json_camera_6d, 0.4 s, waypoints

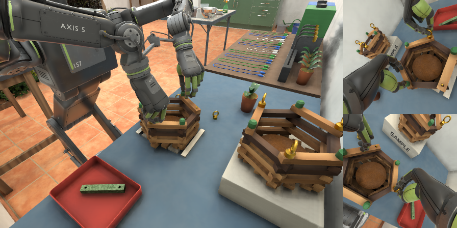R -62 5 534, -28 63 72, 81 56 -18, 0, tips 11 42 121, 23 46 123, 5 54 122, -11 43 56, -22 42 51. L 52 -81 642, 2 78 62, -37 -57 73, 34, tips 14 -23 124, 24 -71 125, 7 -71 125, -10 -40 66, -21 -39 60. Base. Camera 482, -3 -78 -62
{"right": {"position": [-0.062, 0.005, 0.534], "rotation": [0.513, -0.537, 0.669, 0.812, 0.556, -0.177], "gripper": 0.000, "thumb": [0.011, 0.042, 0.121], "index": [0.023, 0.046, 0.123], "middle": [0.005, 0.054, 0.122], "ring": [-0.011, 0.043, 0.056], "little": [-0.022, 0.042, 0.051]}, "left": {"position": [0.052, -0.081, 0.642], "rotation": [-0.930, 0.239, -0.279, -0.366, -0.573, 0.733], "gripper": 0.034, "thumb": [0.014, -0.023, 0.124], "index": [0.024, -0.071, 0.125], "middle": [0.007, -0.071, 0.125], "ring": [-0.010, -0.040, 0.066], "little": [-0.021, -0.039, 0.060]}, "base": [0.000, 0.000, 0.000]}

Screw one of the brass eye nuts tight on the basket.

{"right": {"position": [-0.061, 0.007, 0.533], "rotation": [0.975, -0.147, 0.170, 0.215, 0.831, -0.514], "gripper": 0.000, "thumb": [0.017, 0.051, 0.118], "index": [0.022, 0.042, 0.122], "middle": [0.005, 0.053, 0.122], "ring": [-0.011, 0.043, 0.056], "little": [-0.021, 0.042, 0.051]}, "left": {"position": [0.052, -0.077, 0.646], "rotation": [-0.930, 0.239, -0.280, -0.368, -0.572, 0.733], "gripper": 0.034, "thumb": [0.016, -0.022, 0.125], "index": [0.024, -0.071, 0.125], "middle": [0.007, -0.072, 0.125], "ring": [-0.010, -0.040, 0.065], "little": [-0.021, -0.039, 0.060]}, "base": [0.000, 0.000, 0.000]}
